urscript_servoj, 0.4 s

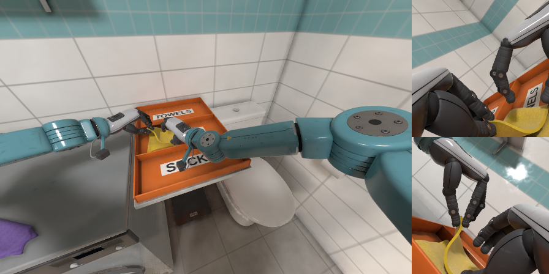R joints 109 1 -113 87 -10 -31 116, 581 208 68, 40 54 -74, 45 59 67, 36, tips 15 21 124, 21 72 125, 4 73 125. L joints 106 82 -102 119 32 -11 55, 584 283 91, 54 -29 -79, -70 37 -61, 0, tips 15 -36 125, 22 -50 126, 5 -51 127. Torso joints 185. Base. Head 9 40. Camera 207 13 396, 76 11 -65, 15 -99 0
servoj([1.8985, 0.0222, -1.9670, 1.5154, -0.1723, -0.5469, 2.0172]) # right
rq_move(158) # right
set_thumb([0.015, 0.021, 0.124]) # right
set_index([0.021, 0.072, 0.125]) # right
set_middle([0.004, 0.073, 0.125]) # right
servoj([1.8443, 1.4283, -1.7766, 2.0709, 0.5563, -0.1841, 0.9661]) # left
rq_move(255) # left
set_thumb([0.015, -0.036, 0.125]) # left
set_index([0.022, -0.050, 0.126]) # left
set_middle([0.005, -0.051, 0.127]) # left
set_torso([0.185])
set_base([0.000, 0.000, 0.0000])
set_head([0.1490, 0.7013])

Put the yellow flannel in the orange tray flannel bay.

servoj([1.9209, -0.0383, -1.9803, 1.5213, -0.0526, -0.6987, 1.9758]) # right
rq_move(132) # right
set_thumb([0.015, 0.016, 0.124]) # right
set_index([0.021, 0.077, 0.125]) # right
set_middle([0.004, 0.078, 0.125]) # right
servoj([1.8977, 1.4183, -1.8141, 2.0546, 0.6340, -0.1824, 0.9029]) # left
set_thumb([0.016, -0.049, 0.121]) # left
set_index([0.021, -0.043, 0.123]) # left
set_middle([0.005, -0.045, 0.124]) # left
set_head([0.1478, 0.7013])
